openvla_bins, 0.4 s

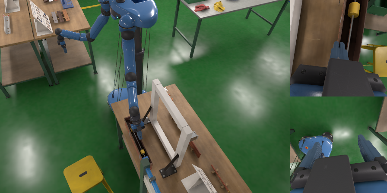R -886 -518 2391, -3 64 77, -50 -68 54, 94. L -37 319 1692, 20 93 31, -92 29 -27, 2. Base. Camera 2521, 3 -64 -77

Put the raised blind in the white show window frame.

128 128 128 128 128 128 255 137 105 92 129 128 126 0 128 128 128
